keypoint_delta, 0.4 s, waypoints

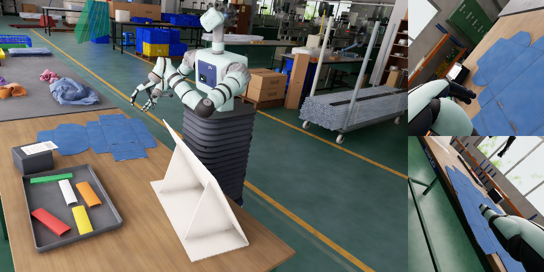R -260 635 1705, -10 97 -23, -39 -26 -89, 23, tips 47 87 63, 23 118 85, 3 129 86. L -251 461 1373, 1 100 0, 86 -1 51, 81, tips 13 10 103, 18 -89 104, 3 -90 105. Base. Camera 1462, 4 40 91, 100 -10 0

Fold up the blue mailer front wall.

R526525482501499504499504515t500500500i500502497m500500500 L436571504511501455483499544 B500500500
